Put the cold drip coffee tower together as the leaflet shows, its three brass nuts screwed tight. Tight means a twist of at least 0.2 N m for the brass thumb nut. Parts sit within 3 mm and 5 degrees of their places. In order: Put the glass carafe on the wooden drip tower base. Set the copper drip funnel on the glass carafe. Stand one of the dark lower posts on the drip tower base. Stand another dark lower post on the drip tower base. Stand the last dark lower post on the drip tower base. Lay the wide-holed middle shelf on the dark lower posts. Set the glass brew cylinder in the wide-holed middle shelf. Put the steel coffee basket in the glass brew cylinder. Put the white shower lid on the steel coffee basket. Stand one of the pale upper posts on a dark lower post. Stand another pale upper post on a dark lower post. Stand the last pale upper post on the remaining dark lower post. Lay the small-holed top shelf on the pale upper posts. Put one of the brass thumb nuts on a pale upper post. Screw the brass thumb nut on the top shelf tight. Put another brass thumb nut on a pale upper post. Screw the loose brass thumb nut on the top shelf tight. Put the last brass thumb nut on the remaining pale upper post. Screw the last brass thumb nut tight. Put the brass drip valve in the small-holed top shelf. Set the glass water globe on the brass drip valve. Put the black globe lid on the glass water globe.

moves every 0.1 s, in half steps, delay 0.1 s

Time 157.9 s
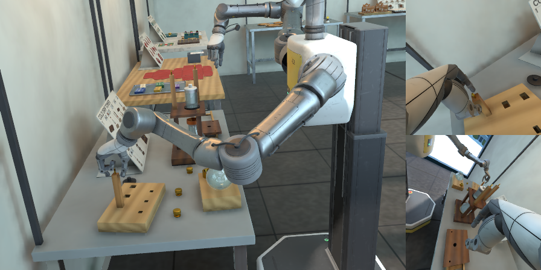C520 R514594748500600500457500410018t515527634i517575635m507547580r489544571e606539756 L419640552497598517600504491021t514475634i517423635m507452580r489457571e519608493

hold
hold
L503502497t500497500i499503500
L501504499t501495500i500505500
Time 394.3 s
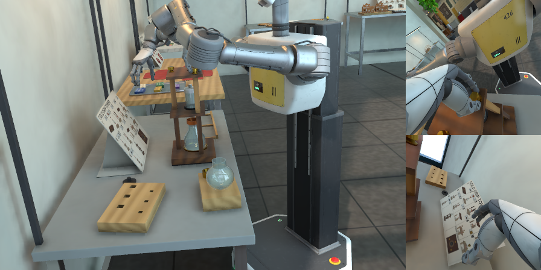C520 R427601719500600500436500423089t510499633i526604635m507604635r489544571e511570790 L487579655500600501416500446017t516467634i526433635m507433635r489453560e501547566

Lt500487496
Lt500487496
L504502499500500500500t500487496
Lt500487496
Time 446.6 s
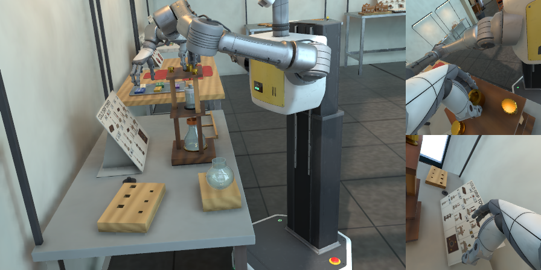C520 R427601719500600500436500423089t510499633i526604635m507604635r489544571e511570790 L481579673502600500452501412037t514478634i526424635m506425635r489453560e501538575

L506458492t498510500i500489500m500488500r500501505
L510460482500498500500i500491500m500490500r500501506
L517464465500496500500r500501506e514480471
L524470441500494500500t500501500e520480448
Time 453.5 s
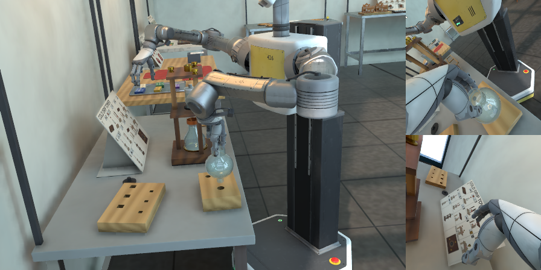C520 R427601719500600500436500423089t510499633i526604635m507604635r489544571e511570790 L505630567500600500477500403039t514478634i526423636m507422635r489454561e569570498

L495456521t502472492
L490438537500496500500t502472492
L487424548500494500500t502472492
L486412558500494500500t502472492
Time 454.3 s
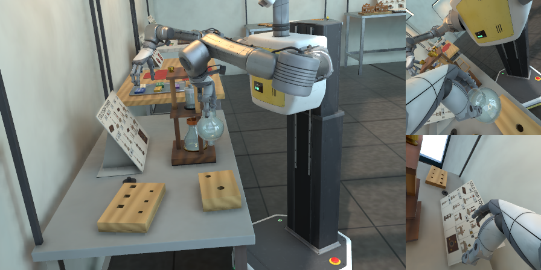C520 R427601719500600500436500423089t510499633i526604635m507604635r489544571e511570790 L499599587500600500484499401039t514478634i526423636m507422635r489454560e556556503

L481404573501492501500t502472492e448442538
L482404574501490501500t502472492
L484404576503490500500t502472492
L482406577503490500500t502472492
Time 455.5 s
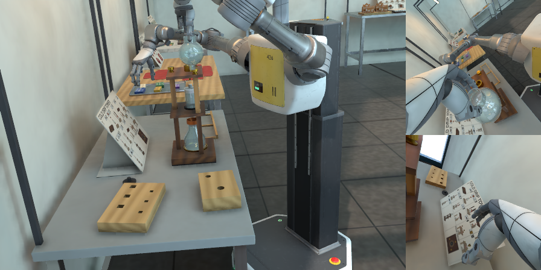C520 R427601719500600500436500423089t510499633i526604635m507604635r489544571e511570790 L485544643501600500511500401039t514478634i526423636m507422635r489454560e528516541

L484466606503482503500t502472492e482454591
L487482597503482503500t502472492e486464582
L492496582501484501500t502472492e490474570
L494506561501488501500t502472492e491484552
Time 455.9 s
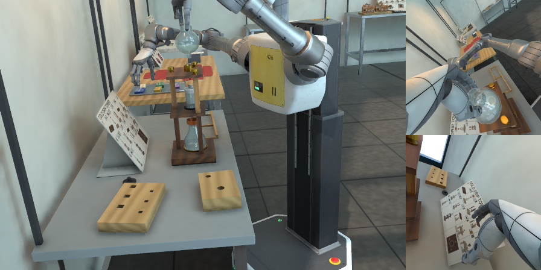C520 R427601719500600500436500423089t510499633i526604635m507604635r489544571e511570790 L482538665500600501524501403039t514478634i526423636m507422635r489454560e524506561

L496514540503492503500t502472492
L498524518t502472492
L503532503t502472492
L503520497t502472492
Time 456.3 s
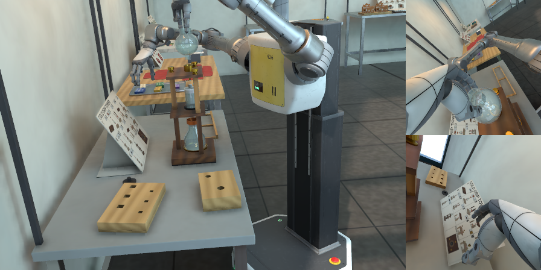C520 R427601719500600500436500423089t510499633i526604635m507604635r489544571e511570790 L481542673500600501528501404039t514478634i526423636m507422635r489454560e523503568

Lt502472492
Lt502472492
Lt502472492
L504500499t502472492
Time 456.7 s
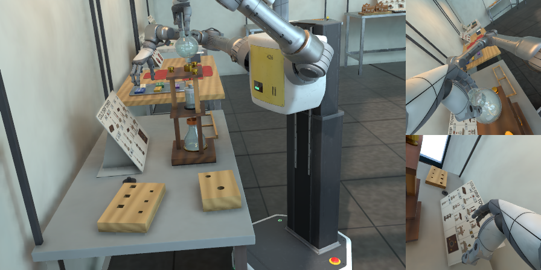C520 R427601719500600500436500423089t510499633i526604635m507604635r489544571e511570790 L481544673499600502528502404039t514478634i526423636m507422635r489454560e522504568

L504506499t502472492
L503510497t502472493
L503510497t502472493
L504510499t502472492i498514496
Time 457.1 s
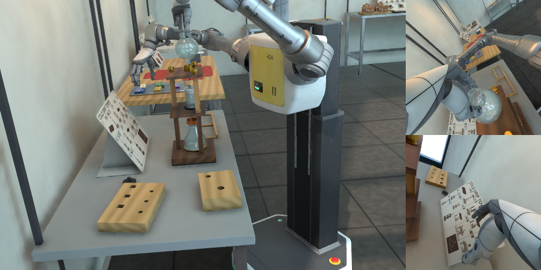C520 R427601719500600500436500423089t510499633i526604635m507604635r489544571e511570790 L481546673499600502528502404039t514478634i526423636m507422635r489454560e522505567

L504512502t502472492
L504512502499500501500t502472492
L504516502t502472493e500498506
L506520500t502472493
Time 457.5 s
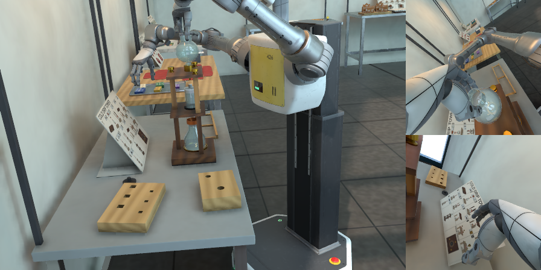C520 R427601719500600500436500423089t510499633i526604635m507604635r489544571e511570790 L481549673499600501528501404039t514478634i526423635m507422635r489454560e521506567

L506516500t502472493
L504508499t502472493
Lt502471492
Lt502471492
L503502500t502472493
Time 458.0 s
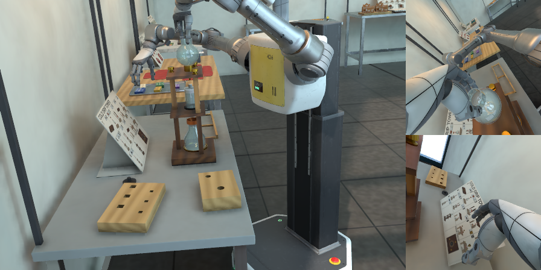C520 R427601719500600500436500423089t510499633i526604635m507604635r489544571e511570790 L481552673499600501528501404039t514478634i526423635m507422635r489454560e522505567

Lt502472493
Lt501478495i498510498m500511496
L503500497t500493499i499503499m500504499
L503498497t500501500i500499500m500499500
L503496500
Li500499500m500499500
L504498499t500500499i500499500m500499500
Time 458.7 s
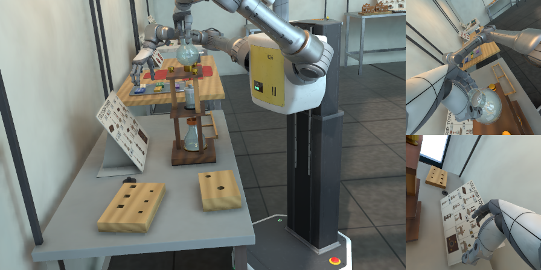C520 R427601719500600500436500423089t510499633i526604635m507604635r489544571e511570790 L481552673499600501528501404043t513481634i526422635m507420636r489454560e521505567

L504496499t500502500i500497500m500497500
L504484499t499506500i500493500m500493500r500501503
L504472499t499508500i500491500m500491500r500502506
L504462499t499506500i499492500r501503507
L504460499r501502507
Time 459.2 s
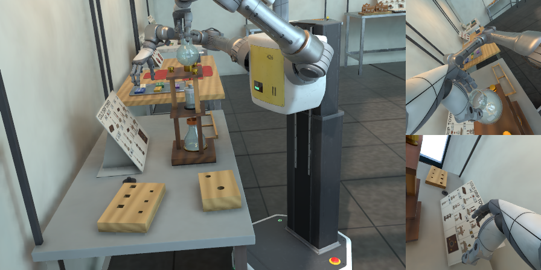C520 R427601719500600500436500423089t510499633i526604635m507604635r489544571e511570790 L481549673499600501528501404055t513486634i526415635m507414636r489455563e522505567

L503472500
Lt500499500r500500503
Lt500499500
L503498497
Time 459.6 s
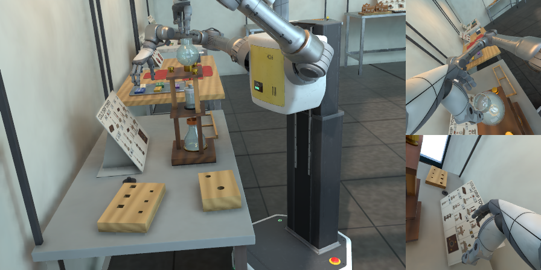C520 R427601719500600500436500423089t510499633i526604635m507604635r489544571e511570790 L481544673499600501528501404062t512489634i525411635m507410636r490457570e522504568

hold
hold
L504498499
hold
L504498499
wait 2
Lt500501500i500499500m500501500
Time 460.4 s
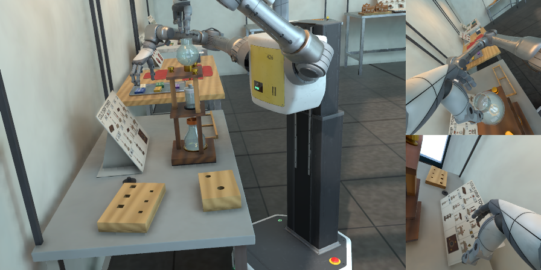C520 R427601719500600500436500423089t510499633i526604635m507604635r489544571e511570790 L481543673499600501528501404061t512488634i525411635m507410636r489457571e522504568

Lt499505501i498493501m499512495
Lt498513501i495486501m499532478
Lt497518500i494481500m500538458
Lt497516498i493487498m501528456
Li495492498
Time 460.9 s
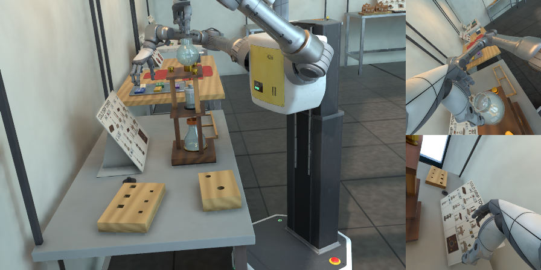C520 R427601719500600500436500423089t510499633i526604635m507604635r489544571e511570790 L481543673499600501528501404065t510500635i521396636m505442613r489457571e522504568

hold
Lm500500494
Lt500501500
hold
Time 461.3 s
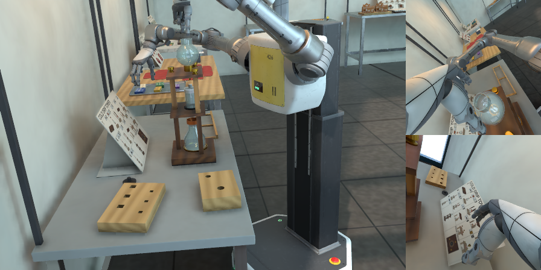C520 R427601719500600500436500423089t510499633i526604635m507604635r489544571e511570790 L481543673499600501528501404073t509510633i516388634m507453584r489457571e522504568

Lm500500499
hold
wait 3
L485492481t501496501i500505501e499504499
L463484461t501492501i500509501
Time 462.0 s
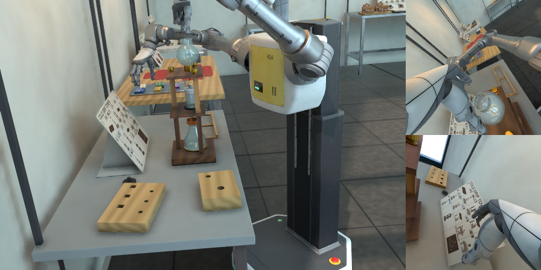C520 R427601719500600500436500423089t510499633i526604635m507604635r489544571e511570790 L481543673499600501528501404074t509510633i516388634m507453581r489457571e522504568

L445486442t502490501i500511501
L435494429t502489500i500511500
L429508419t502490500i500510500e482536473
L427522415499496501500t502490500i500510500e485536470
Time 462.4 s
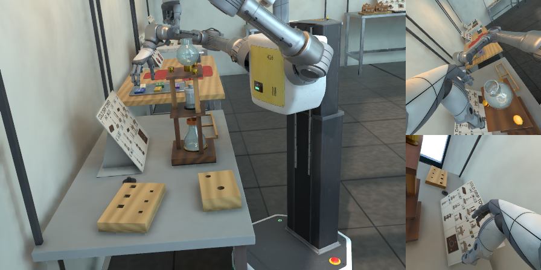C520 R427601719500600500436500423089t510499633i526604635m507604635r489544571e511570790 L470541662499600501528502404056t510499634i516400636m507453581r489457571e520509563

L432542413499484501500t502490500i500510500e493534463
L436562418499472501500t502489500i500511500e500528459
L441576426500458500500t502490500i500511500e508516462
L447586435500446500500t502491500i500511500
